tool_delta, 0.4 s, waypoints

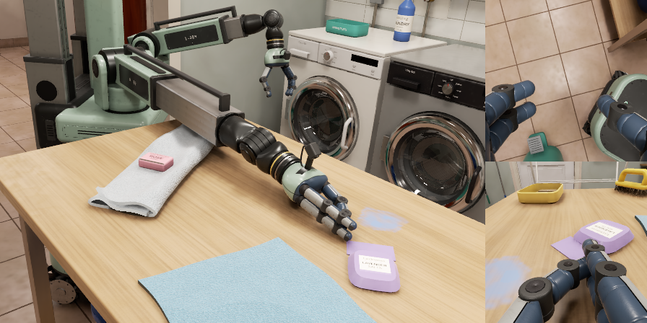R 205 426 709, 63 21 -75, -76 -3 -65, 0, tips 0 20 139, 12 25 158, -12 25 158. L 151 478 1628, 14 94 -32, -92 0 -39, 60, tips 0 39 145, 12 -38 147, -12 -37 147. Camera 452, 2 42 91, 100 -5 0

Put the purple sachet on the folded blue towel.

R498500501t500512490i500496500m500497500 L500500500500500500501t500500500i500500500m500500500
